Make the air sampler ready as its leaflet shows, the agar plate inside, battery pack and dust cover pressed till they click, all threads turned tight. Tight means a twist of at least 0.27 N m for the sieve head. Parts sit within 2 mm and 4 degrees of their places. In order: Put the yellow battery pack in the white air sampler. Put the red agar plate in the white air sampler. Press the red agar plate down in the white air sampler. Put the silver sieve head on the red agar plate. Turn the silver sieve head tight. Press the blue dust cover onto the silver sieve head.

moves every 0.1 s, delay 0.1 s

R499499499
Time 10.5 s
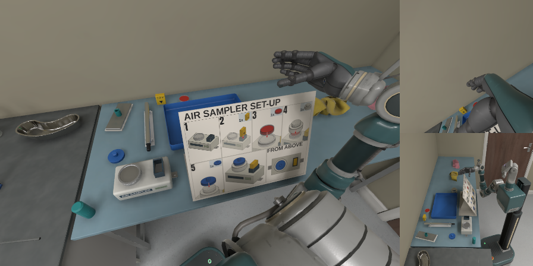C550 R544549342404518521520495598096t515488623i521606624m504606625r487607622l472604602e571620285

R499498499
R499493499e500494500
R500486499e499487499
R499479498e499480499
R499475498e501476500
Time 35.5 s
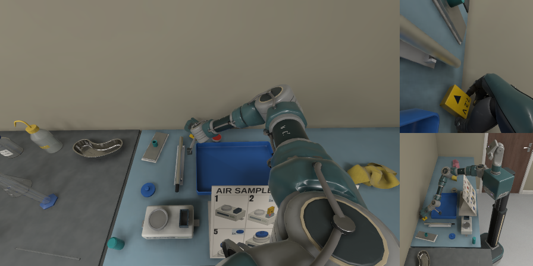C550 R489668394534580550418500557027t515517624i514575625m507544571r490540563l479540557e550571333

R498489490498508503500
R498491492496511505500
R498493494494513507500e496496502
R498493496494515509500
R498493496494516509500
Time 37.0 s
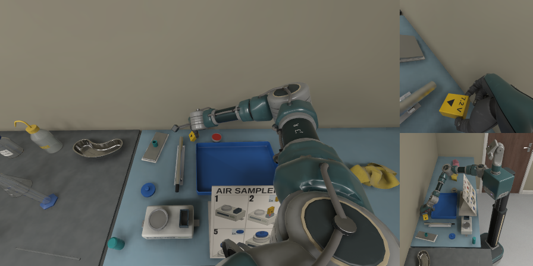C550 R488661387504600504473497596027t515517624i514575625m507544571r490540563l479540557e558569331

R504499499497508518500
R503499499497508518500
R503499499497508518500
R503499499497508518500
R504500499498509517500
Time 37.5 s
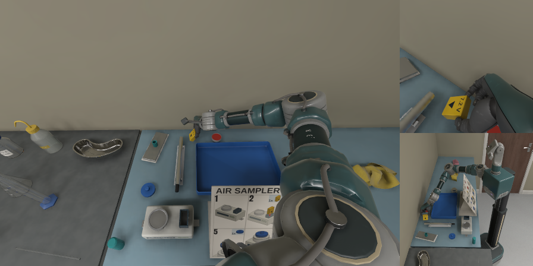C550 R488661387474596499488497599027t515517624i514575625m507544571r490540563l479540557e566572326

R504500499498508517500
R503500498498507516500
R502500499498506513500
R501500498498504509500
R500499499
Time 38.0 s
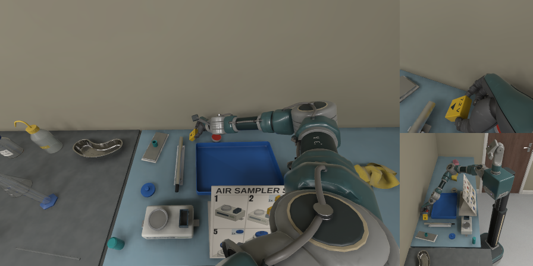C550 R488662387451587500500501600027t515517624i514575625m507544571r490540563l479540557e571576322

hold
hold
hold
Rt500508499i502494499m500500499r500501499
Rt501520496i503482496m500500498l500500499
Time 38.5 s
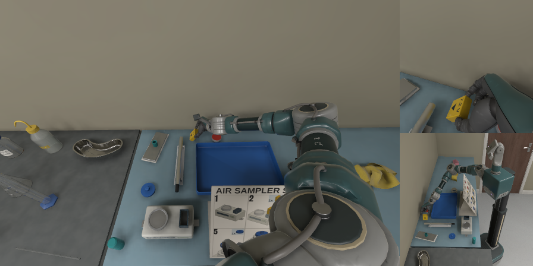C550 R488662387450587500501501600027t514517624i515575625m507544571r490540563l479540557e572576322

Rt503534490i505468490m500500497r500501497l500500498
Rt504541486i505461485m500500497
Rt505540486m500500497r500500497l501501498
Rm500500497r500500497l501501498
Rm500500497l500501498
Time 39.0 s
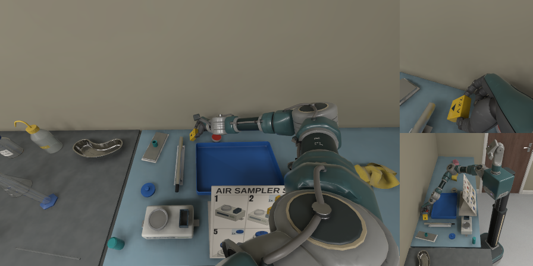C550 R488662387450587500501501600024t512519624i518573625m507544566r490541559l479541554e572576322

R500497498t508540485m500500497r499501497l500500498
R500494498
R500487498501501500500m500501498l500501498e503491501
R499478496501501499500
R498468492500502497500
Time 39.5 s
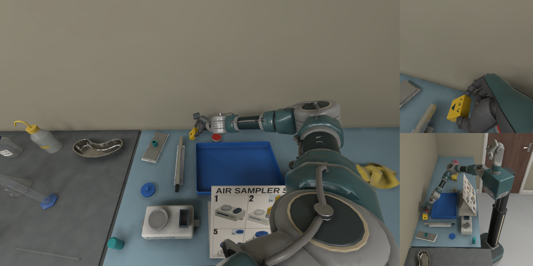C550 R488657387451587501501500600024t513520624i518574625m507544563r490542556l478542551e573573322

R496458486499503495500t508540485i503461484r500501499
R494451480499504493500
R492447475499505492500
R491449468499506490500
R489453461499506490500e498486503
